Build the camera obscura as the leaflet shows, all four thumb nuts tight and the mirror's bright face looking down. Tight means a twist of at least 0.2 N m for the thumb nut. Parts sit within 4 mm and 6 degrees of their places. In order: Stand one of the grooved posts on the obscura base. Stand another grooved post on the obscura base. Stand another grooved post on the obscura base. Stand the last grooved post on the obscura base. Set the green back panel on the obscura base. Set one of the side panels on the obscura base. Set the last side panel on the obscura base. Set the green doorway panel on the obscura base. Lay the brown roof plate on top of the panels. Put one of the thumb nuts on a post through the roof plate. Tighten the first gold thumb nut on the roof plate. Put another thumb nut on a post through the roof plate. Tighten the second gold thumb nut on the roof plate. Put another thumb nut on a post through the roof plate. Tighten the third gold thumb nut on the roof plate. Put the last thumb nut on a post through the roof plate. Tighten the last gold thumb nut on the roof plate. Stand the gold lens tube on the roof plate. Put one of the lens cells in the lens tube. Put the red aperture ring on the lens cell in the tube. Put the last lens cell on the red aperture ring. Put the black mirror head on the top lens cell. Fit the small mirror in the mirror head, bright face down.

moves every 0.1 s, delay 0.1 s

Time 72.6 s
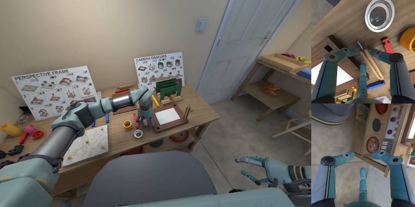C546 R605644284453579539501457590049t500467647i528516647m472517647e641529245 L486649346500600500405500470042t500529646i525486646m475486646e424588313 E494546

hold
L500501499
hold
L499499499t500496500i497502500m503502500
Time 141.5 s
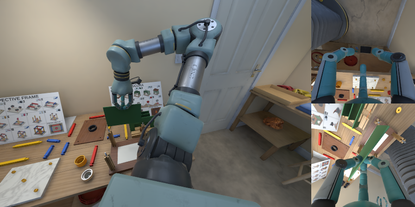C535 R461580354485599504526508404001t500490647i506505646m495505646e540509351 L381613207500600500436500423049t500533647i528484646m472484647e403565141 E420535

hold
hold
hold
hold
hold
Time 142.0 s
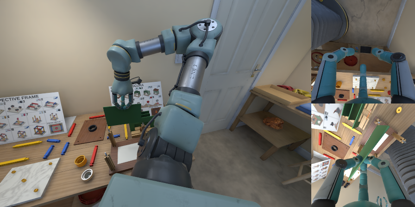C535 R461580354484599504526508404001t500490647i506505646m495505646e541509351 L381613207500600500436500423049t500533647i528484646m472484647e403565141 E420535

hold
R501499499500500499500
R501500499501500497500
R500501499501500496500
R500501499501501496500
hold
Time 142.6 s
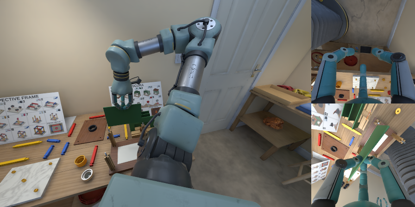C535 R461580354486599504526508404001t500490647i506505646m495505646e539508351 L381613207500600500436500423049t500533647i528484646m472484647e403565141 E420535

hold
R501499499
hold
hold
hold
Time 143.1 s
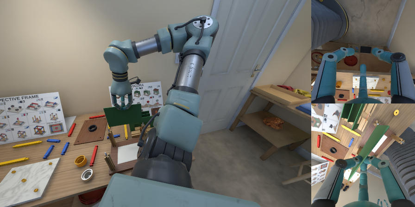C535 R461581354489599505526507404001t500490647i506505646m495505646e537508351 L381613207500600500436500423049t500533647i528484646m472484647e403565141 E420535

hold
R501498499
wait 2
R501498499
hold
R502500499500500501500
R502503500
R502509500
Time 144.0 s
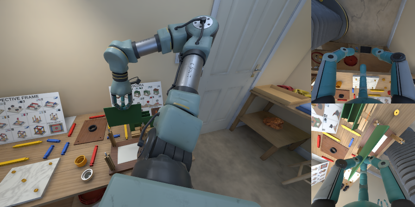C535 R461581354489599505526507404001t500490647i506505646m495505646e537508351 L381614207500600500436500423049t500533647i528484646m472484647e404565141 E420535

R501514499
R500517499
R499515499
R499512499
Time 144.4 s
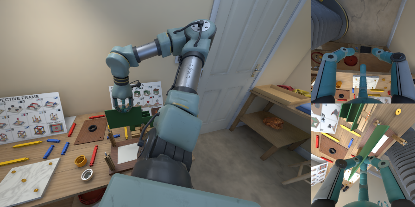C535 R461586354488599504526507404001t500490647i506505646m495505646e537510353 L381613207500600500436500423049t500533647i528484646m472484647e403565141 E420535

R500507498
R501503497
R502500497
R502499496
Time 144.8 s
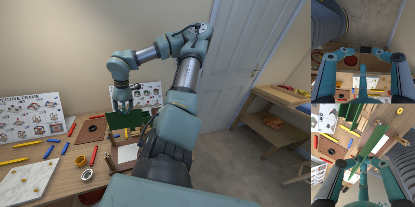C535 R461589354488599504526507404001t500490647i506505646m495505646e536511354 L381613207500600500436500423049t500533647i528484646m472484647e404565141 E420535

R502500498
R503501500
R503501502
R502502502500500499500
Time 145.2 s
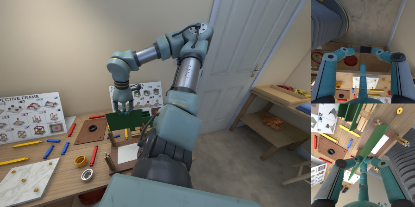C535 R461589354488599504526507404001t500490647i506505646m495505646e536511355 L381613207500600500436500423049t500533647i528484646m472484647e403565141 E420535

R500502500501500498500
R500501498
R499500497501500498500
R499501497
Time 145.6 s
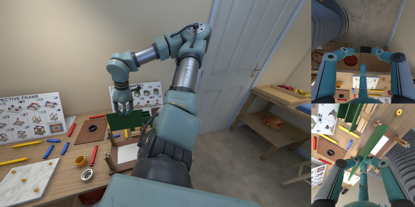C535 R461590354490599505526507404001t500490647i506505646m495505646e535511355 L381613207500600500436500423049t500533647i528484646m472484647e403565141 E420535

R499502498500500498500
R498503498500500498500
R498503498
R498501498501500499500
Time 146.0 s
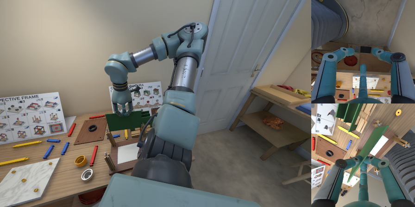C535 R461591354492600505526507404001t500490647i506505646m495505646e533511356 L381613207500600500436500423049t500533647i528484646m472484647e403565141 E420535

hold
hold
hold
R502505499
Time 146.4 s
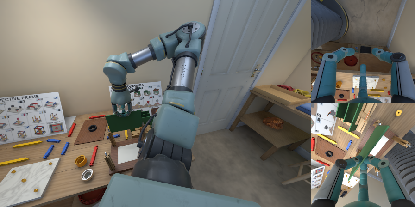C535 R460592354493600506526508404001t500490647i506505646m495505646e532511356 L381613207500600500436500423049t500533647i528484646m472484647e404565141 E420535

R502514500
R501527500
R500536500
R500542498
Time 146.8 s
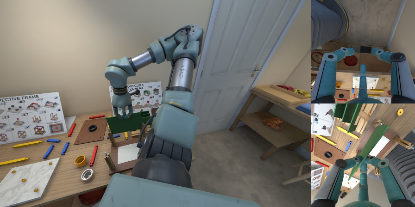C535 R460597354493600506526508404001t500490647i506505646m495505646e531513358 L381613207500600500436500423049t500533647i528484646m472484647e403565141 E420535

R500544498
R500544498
R501542498
R501536498
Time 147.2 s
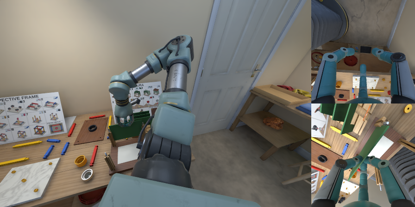C535 R460612354493600506526507404001t500490647i506505646m495505646e526520363 L381613207500600500436500423049t500533647i528484646m472484647e404565141 E420535

R502528498t500512493i488492492
R502517499t500507496i493495495m506495495
Rt500497498i504501499m496501499
R501501499t500491499i510505500m489505500
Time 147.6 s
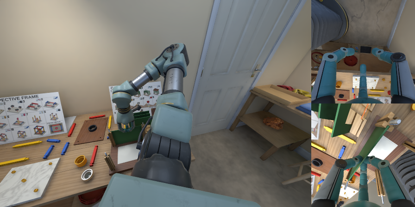C535 R460621354493600506526507404001t500490647i506505646m495505646e523527367 L381613207500600500436500423049t500533647i528484646m472484647e404565141 E420535

Rt500491500i511505501m489505501
Rt500493500m491504501
Rt500497500
hold
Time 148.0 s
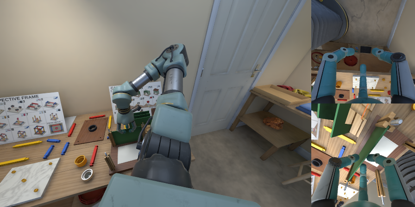C535 R460622354493600506526508404023t500480646i516510646m484510646e523527367 L381613207500600500436500423049t500533647i528484646m472484647e404565141 E420535

R501497499
R501492499t500501500
R501484499
R501473500
